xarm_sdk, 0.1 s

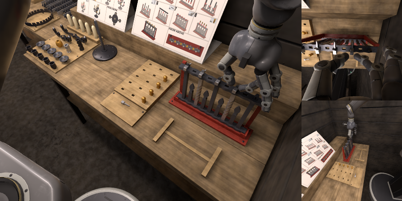R 615 -331 249, 7 1 -100, -21 -98 -2, 13, tips 0 -20 175, 30 97 176, 0 16 178, -30 96 176. Base. Camera 170 -303 668, 52 33 -79, 47 -88 -6
arm.set_servo_cartesian([615.4, -330.9, 249.0, -178.8, -3.7, -12.3])
arm.set_gripper_position(72)
arm.move_thumb(0.0, -20.4, 175.2)
arm.move_index(30.3, 97.3, 175.7)
arm.move_middle(0.0, 15.8, 178.1)
arm.move_ring(-30.3, 95.9, 176.1)
base.move(0.0, 0.0, 0.0)

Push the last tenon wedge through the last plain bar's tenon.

arm.set_servo_cartesian([596.8, -314.0, 261.9, -178.9, -3.2, -16.8])
arm.set_gripper_position(97)
arm.move_thumb(0.0, -21.1, 175.5)
arm.move_index(30.3, 118.3, 162.7)
arm.move_middle(0.0, 19.5, 178.0)
arm.move_ring(-30.3, 116.9, 163.1)
base.move(0.1, 0.0, 0.0)
